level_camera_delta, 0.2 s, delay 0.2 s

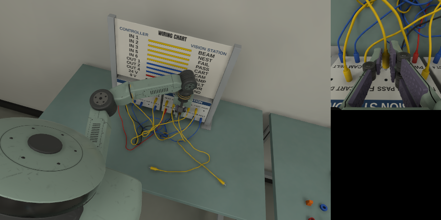R 178 902 778, 3 99 11, -97 0 24, 12. Base. Camera 1041, 9 75 66, 99 -12 0

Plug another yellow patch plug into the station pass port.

R504504519501500499488 B500500500
